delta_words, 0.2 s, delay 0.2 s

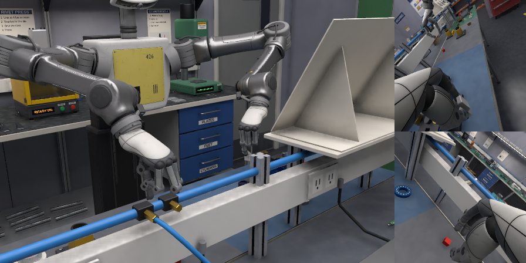R -87 359 770, 0 100 0, 84 0 -54, 32, tips 15 26 134, 26 75 136, 7 75 136, -11 43 71. L 158 422 1240, 0 100 0, 43 0 90, 2, tips 16 -37 133, 17 -63 135, 7 -49 67, -11 -47 60. Camera 501, 0 27 96, 100 2 0

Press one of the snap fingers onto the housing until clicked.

R right 0 open 1t500500500m500500500r500500500 L right 5 up 30 away 17 ccw 15 close 2t504466484i507534482m500501500r500501500
